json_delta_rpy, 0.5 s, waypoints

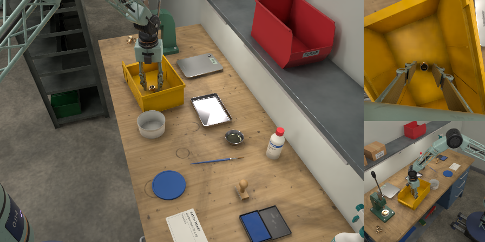R 751 560 34, -1 0 -100, 93 -36 -1, 58. Camera 521 -649 1007, 21 67 -71, 95 -31 -1

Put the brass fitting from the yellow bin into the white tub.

{"arm": {"position": {"x": -0.9, "y": -0.8, "z": -1.9}, "rotation": {"roll": 0.2, "pitch": -0.3, "yaw": 0.0}, "grip": 0.10}}
